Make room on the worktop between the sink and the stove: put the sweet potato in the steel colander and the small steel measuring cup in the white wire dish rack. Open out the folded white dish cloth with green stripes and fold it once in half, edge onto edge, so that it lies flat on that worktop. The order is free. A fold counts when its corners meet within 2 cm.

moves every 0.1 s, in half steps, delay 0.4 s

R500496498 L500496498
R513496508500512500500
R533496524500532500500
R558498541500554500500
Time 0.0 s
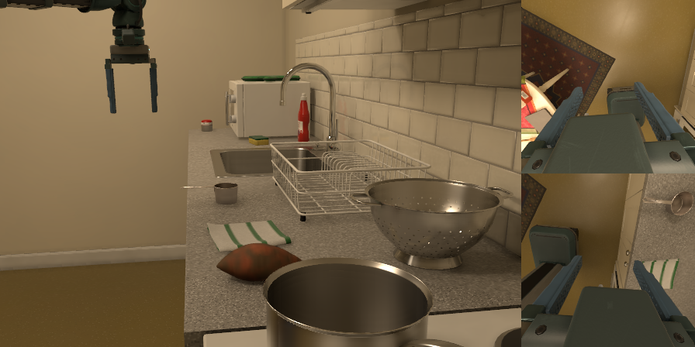C513 R426528532500600500599500514080e410465513 L230528603500600500599500514080e233465578

R578498554500572500500
R589498563502582500500
R591496565502584500500
R589496563500584498500
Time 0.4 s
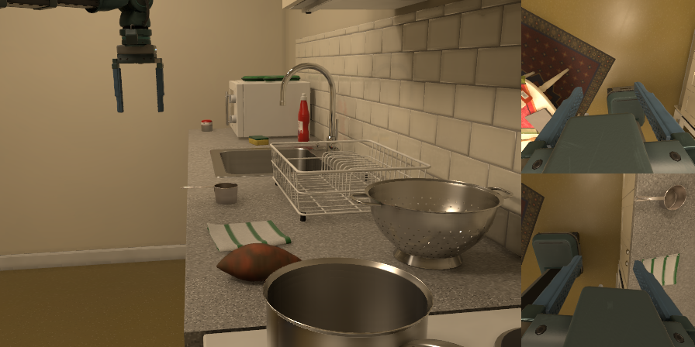C513 R430528535500600499600500504080e414465516 L230528603500600500599500514080e234465578

R589496563500584498500 L497496496
R589496563502584500500
R589496563502584500500
R578496554500572500500
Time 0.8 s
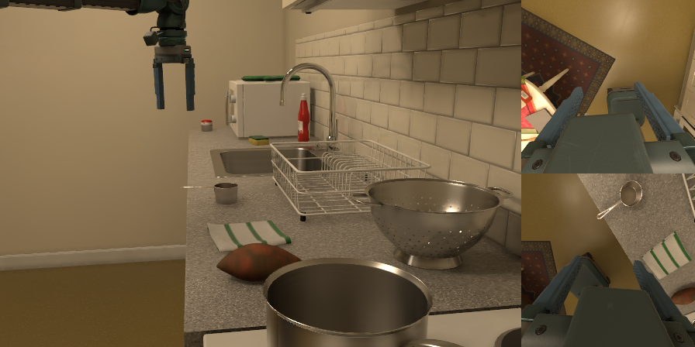C513 R447528548499600500587501450080e431465529 L230528603500600500599500514080e234465578

R558496541500556500500
R533496524502534498500
R513494508502514498500
hold
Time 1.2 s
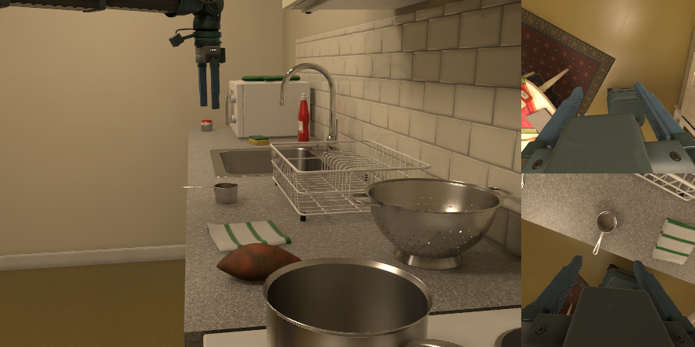C513 R469528563499600500536500407080e449465543 L230528603500600500599500514080e233465578

hold
hold
R498498498500500500500 L498500498
R498506498e500512502 L498508498e500512502
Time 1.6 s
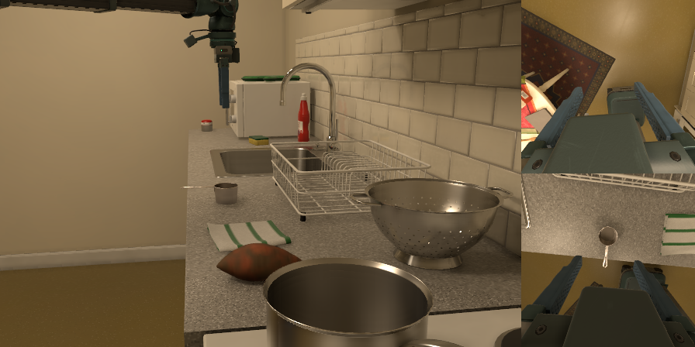C513 R475528568500600500516500401080e458465550 L230528603500600500599500514080e233465578

R498518498e500522500 L498520498e500522500
R497530496e500534500 L500532498e500534500
R497542496e500542500 L500542498e500542500
R498550498e500546500 L497552496e500546500
R498556498e500546502 L497556496e500546500
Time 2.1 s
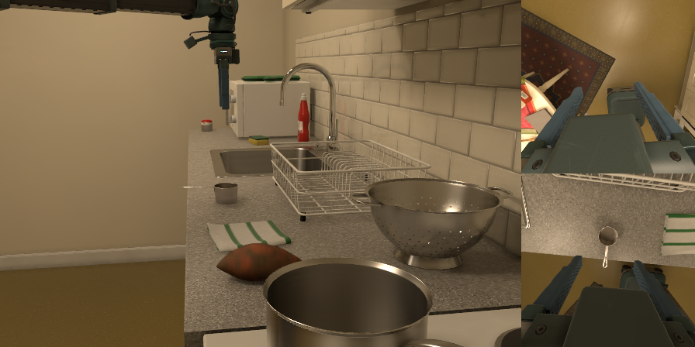C513 R475530568500600500516500401080e458466550 L230529603500600500599500514080e233466578

R498556498e500546500 L498556498e500546500
R499554496e500546500 L498554498e500546502
R500556498e500546500 L498556498e500546500
R498554498e500546500 L497556496e500546500
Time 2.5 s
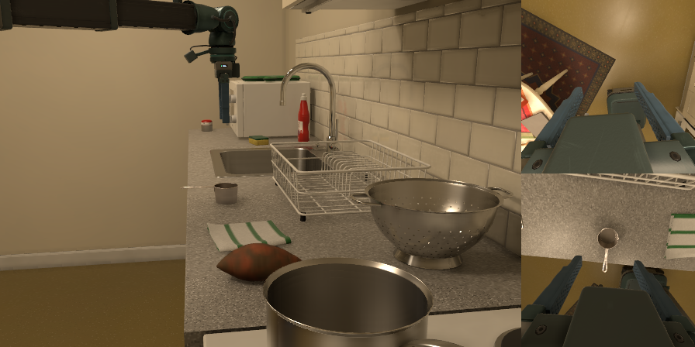C513 R475539568500600500516500401080e457474550 L230538603500600500599500514080e234474578

R498554498e500546500 L499556496e500546500
R497552496e500546500 L500554498e500546500
R497554496e500546500 L500556498e500546502
R498552498e500546500 L498554498e500546500
